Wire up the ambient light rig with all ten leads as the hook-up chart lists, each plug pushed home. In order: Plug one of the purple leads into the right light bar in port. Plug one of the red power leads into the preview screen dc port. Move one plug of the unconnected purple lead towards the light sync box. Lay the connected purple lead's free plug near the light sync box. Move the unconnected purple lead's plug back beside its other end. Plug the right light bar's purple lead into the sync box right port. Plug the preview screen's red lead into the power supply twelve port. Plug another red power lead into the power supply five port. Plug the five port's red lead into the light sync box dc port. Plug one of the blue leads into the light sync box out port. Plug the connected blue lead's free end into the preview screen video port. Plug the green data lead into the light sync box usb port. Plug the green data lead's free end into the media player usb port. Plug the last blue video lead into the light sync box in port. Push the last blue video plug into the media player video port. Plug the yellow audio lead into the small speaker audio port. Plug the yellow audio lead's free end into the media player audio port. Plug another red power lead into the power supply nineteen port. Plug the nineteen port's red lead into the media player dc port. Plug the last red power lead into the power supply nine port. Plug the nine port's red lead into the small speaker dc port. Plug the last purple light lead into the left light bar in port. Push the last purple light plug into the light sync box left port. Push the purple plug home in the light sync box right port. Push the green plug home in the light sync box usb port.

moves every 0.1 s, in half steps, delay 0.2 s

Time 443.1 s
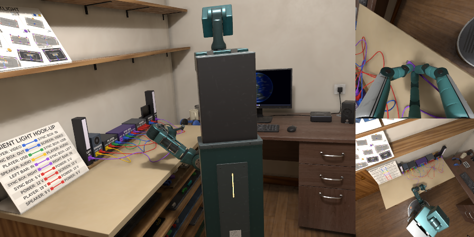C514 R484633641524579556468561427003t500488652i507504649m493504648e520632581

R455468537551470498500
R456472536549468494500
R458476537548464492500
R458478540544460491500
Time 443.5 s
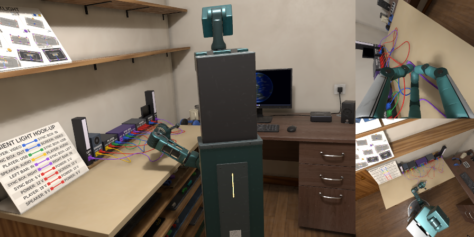C514 R473625650509554584483584448002t500488652i507504649m493504648e524634580

R455480543539458490500
R452482546533458487500
R449486546529456486500
R445490550523452483500
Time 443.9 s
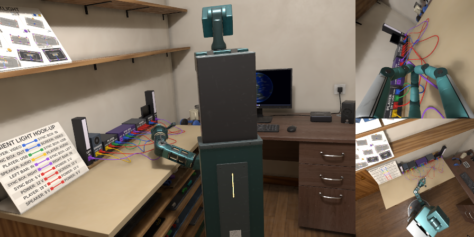C514 R463619659486526596502597474002t500488652i507504648m493504648e532635579

R440492553515452481500
R437496554505454477500
R435498549496456475500
R448502539493466478500
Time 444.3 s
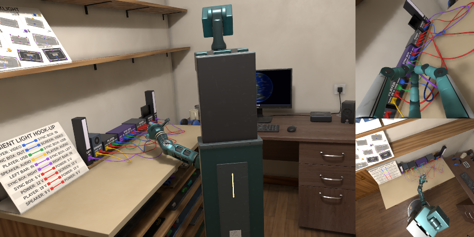C514 R449617670456517588521597492002t500488652i507504648m493504648e533635581

R463502528492476482500
R468500520492482485500
R467498518492482488500
R457506523491478483500
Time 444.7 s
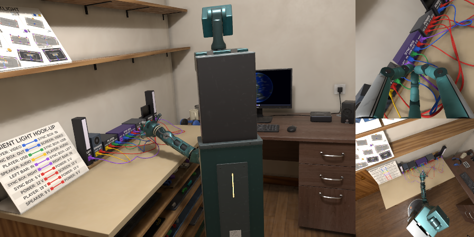C514 R438618677441529575538592494002t500488652i507504648m493504648e527633589

R442514531485472472500
R431524534474470463500
R431532537467474459500
R439534531469482463500
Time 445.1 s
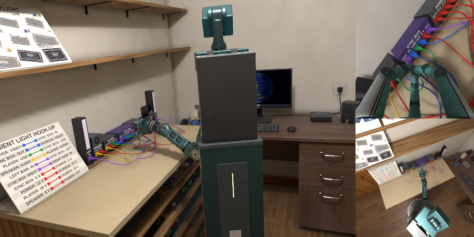C514 R427621682435547560554584493002t500488652i506504648m493504648e520629599

R456528522478490474500
R467524513484496485500
R471522511487500488500
R478518509490500491500
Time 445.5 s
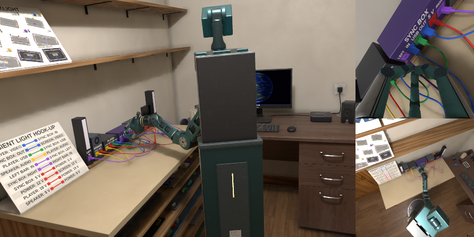C514 R415629687443571541573567486002t500488652i506504648m493504648e506617614

R487510505496500496500
hold
hold
R501498499
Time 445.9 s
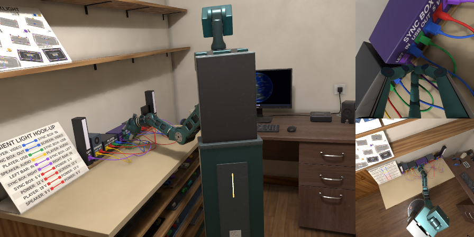C514 R411632689447577537577562482002t500488652i506504648m493504648e501611618

R499498501496502499500
R495498506489506498500
R493496507487508499500
R497496503493504499500
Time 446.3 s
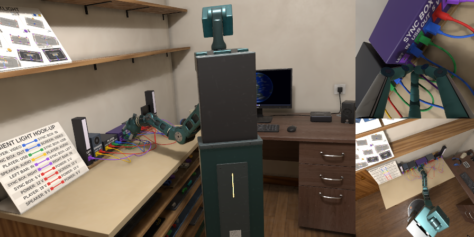C514 R411632689448578536577561479002t500488652i506504648m493504648e501611618

R500498500
hold
hold
hold
R499500501
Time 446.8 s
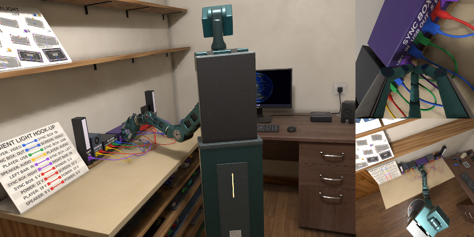C514 R411632690450580533577559475002t500488652i506504648m493504648e499608620

hold
R494500503
R492500503
R492498503
R490498505
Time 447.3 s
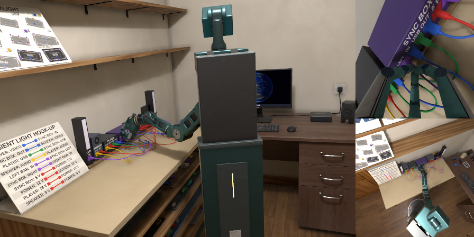C514 R410632690450580533577559475002t500488652i507504648m493504648e499608620

R487498505
R487498505
R486500506
R486500506
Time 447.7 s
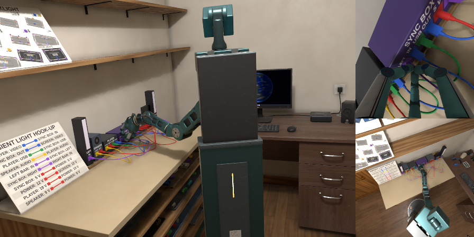C514 R409632691450580533577559474002t500488652i507504648m493504648e497606621

R486500506
R486500506
R483498506
R482498508500500503500t500500501
